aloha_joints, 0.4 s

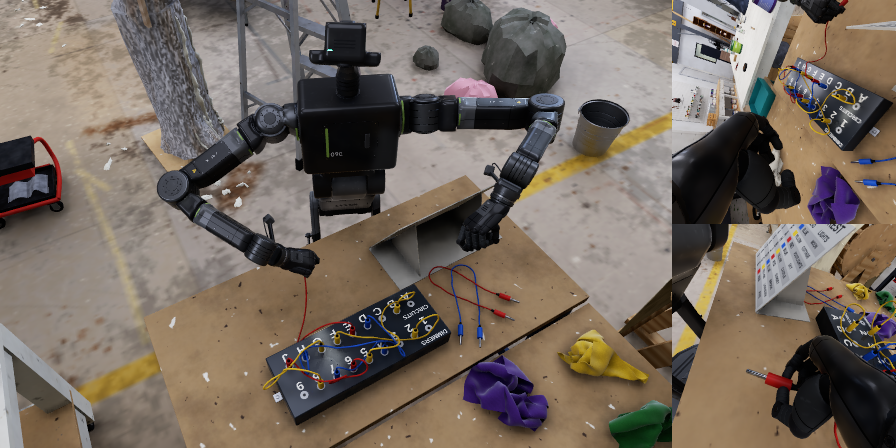R joints 55 61 -77 115 103 -61 -42, 283 -164 104, -27 0 -96, 1 100 -1, 2, tips 17 34 106, 18 58 108, 6 44 63, -10 42 56, -22 42 51. L joints 115 79 -104 115 107 -55 -49, 434 298 335, 41 11 -91, -26 97 0, 17, tips 17 -25 106, 17 -69 107, 7 -43 75, -10 -41 66, -22 -39 60. Torso joints 381. Base. Camera 1167 -92 1365, -64 2 -77, 7 100 -3
[2.008, 1.379, -1.807, 2.006, 1.867, -0.957, -0.863, 0.17, 0.017, -0.025, 0.106, 0.017, -0.069, 0.107, 0.007, -0.043, 0.075, -0.010, -0.041, 0.066, -0.022, -0.039, 0.060, 0.960, 1.057, -1.343, 2.006, 1.802, -1.067, -0.733, 0.02, 0.017, 0.034, 0.106, 0.018, 0.058, 0.108, 0.006, 0.044, 0.063, -0.010, 0.042, 0.056, -0.022, 0.042, 0.051, 0.381, 0.000, 0.000, 0.000]

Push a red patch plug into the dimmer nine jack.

[2.008, 1.379, -1.807, 2.007, 1.867, -0.958, -0.862, 0.18, 0.017, -0.024, 0.106, 0.016, -0.070, 0.107, 0.007, -0.044, 0.075, -0.010, -0.041, 0.066, -0.021, -0.039, 0.060, 1.065, 1.108, -1.247, 2.055, 1.652, -0.994, -0.538, 0.00, 0.019, 0.051, 0.096, 0.022, 0.041, 0.097, 0.007, 0.044, 0.063, -0.010, 0.042, 0.056, -0.021, 0.041, 0.052, 0.381, 0.000, 0.000, 0.000]
